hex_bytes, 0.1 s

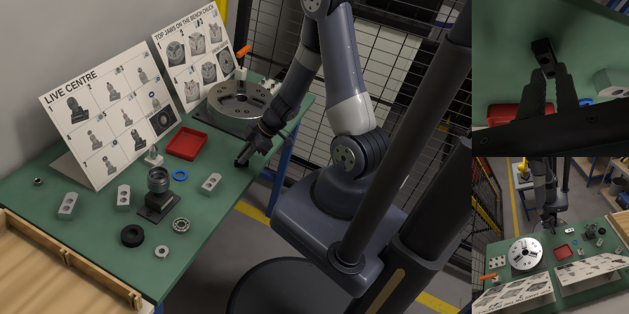R 110 823 900, -46 88 -8, 17 0 -99, 14. Base. Camera 863, 7 67 74, 99 -11 0

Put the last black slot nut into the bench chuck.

7F875470D84681B87AE98800800800
